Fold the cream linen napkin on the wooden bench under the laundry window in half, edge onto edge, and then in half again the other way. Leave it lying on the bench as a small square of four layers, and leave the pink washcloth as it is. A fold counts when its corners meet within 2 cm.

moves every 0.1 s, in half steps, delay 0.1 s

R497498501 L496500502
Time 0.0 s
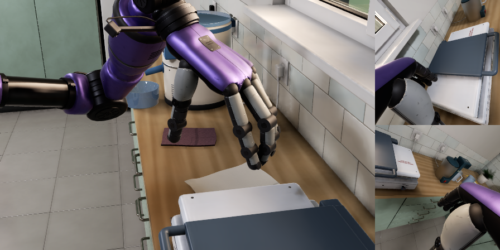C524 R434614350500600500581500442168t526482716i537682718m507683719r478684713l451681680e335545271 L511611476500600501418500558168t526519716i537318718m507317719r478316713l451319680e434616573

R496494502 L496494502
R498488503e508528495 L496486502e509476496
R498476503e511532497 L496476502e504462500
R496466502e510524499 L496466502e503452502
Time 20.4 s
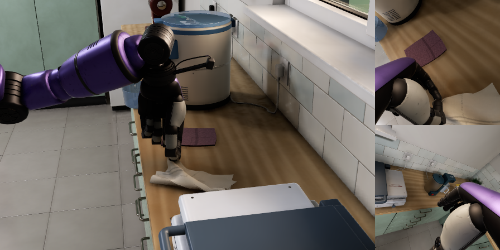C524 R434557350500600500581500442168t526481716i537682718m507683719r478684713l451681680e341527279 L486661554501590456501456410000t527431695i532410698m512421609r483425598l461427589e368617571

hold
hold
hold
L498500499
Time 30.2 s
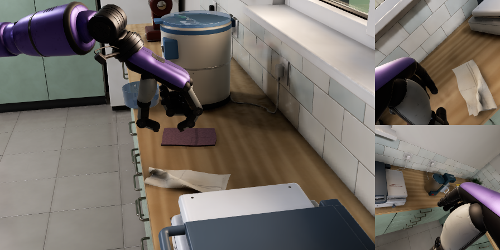C524 R434557350500600500581500442168t526481716i537682718m507683719r478684713l451681680e341527279 L482643567500600500400500500026t529455696i529381698m511424630r483429616l463432605e329586602

L500502496500500500500
L511524467500508500500
L522544436498518499500
L525552426499522497500
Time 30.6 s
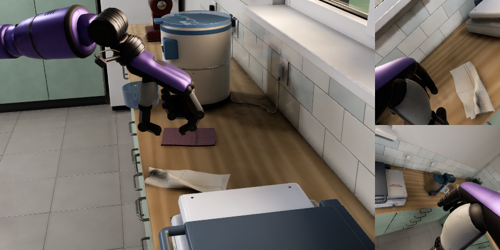C524 R434557350500600500581500442168t526481716i537682718m507683719r478684713l451681680e341527279 L485649558500600499400500508026t529455696i529381698m511424630r483429616l463432605e333587601

L524548432500520496500
L517542447499520494500
L508540460497520493500
L504538479497516493500
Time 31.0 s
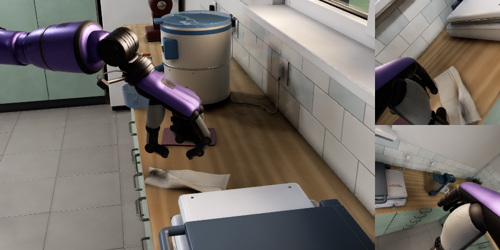C524 R434557350500600500581500442168t526481716i537682718m507683719r478684713l451681680e341527279 L489658548501600500402501522026t529455696i529381698m511424630r483429616l463432605e340588601

L500536493496510495500
L498534499
R496498502 L496532500
L494528501499500497500
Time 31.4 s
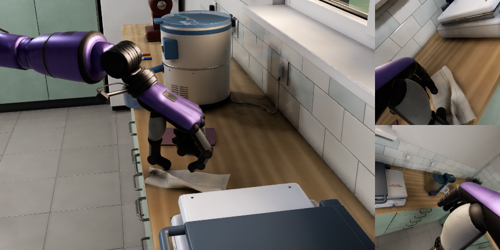C524 R434557350500600500581500442168t526481716i537682718m507683719r478684713l451681680e341527279 L490666547502600499404502527026t529455696i529381698m511424630r483429616l463432605e340589600

L496522502
L497514501
hold
hold
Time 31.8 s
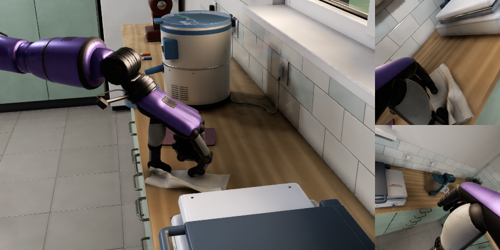C524 R434557350500600500581500442168t526481716i537682718m507683719r478684713l451681680e341527279 L490668547503600499404503527026t529455695i529381697m511424630r483429616l463432605e339590600

Lt500500501
L491506499
L475506494
L458506488
L442506483
